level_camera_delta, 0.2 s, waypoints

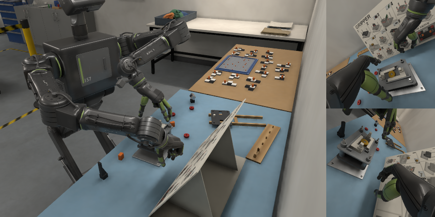R 4 599 676, 0 100 0, 61 0 80, 31, tips 15 24 125, 24 70 125, 6 69 125, -10 40 66, -21 39 59. L -45 517 841, 2 100 -4, -96 3 29, 96, tips 15 12 123, 24 -106 124, 6 -106 126, -10 -40 66, -22 -39 60. Base. Camera 673, -1 50 87, 100 2 0

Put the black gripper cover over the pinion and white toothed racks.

R501501500500500500501t500500500i500500500r500500500l500500500 L501501500500500500500t500500500i500500500m500500500r500500500l500500500 B503447551
